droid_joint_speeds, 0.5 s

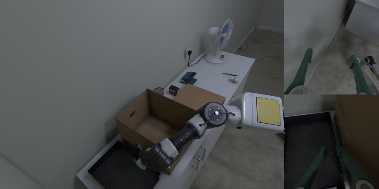R joints 140 11 -122 52 -79 -8 -5, 824 -371 106, 33 -49 -81, -73 -67 12, 32. L joints 61 133 18 144 -54 38 -42, 392 369 335, 40 -7 -91, -42 -90 -11, 124. Torso joints 291. Camera 748 120 1018, 1 -74 -67, -99 9 -11

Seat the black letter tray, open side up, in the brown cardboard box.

[-0.08, -0.09, -0.05, -0.23, -0.04, 0.05, -0.03, 0.74, 0.00, 0.00, 0.00, 0.00, 0.00, 0.00, 0.00, 0.00, 0.000]
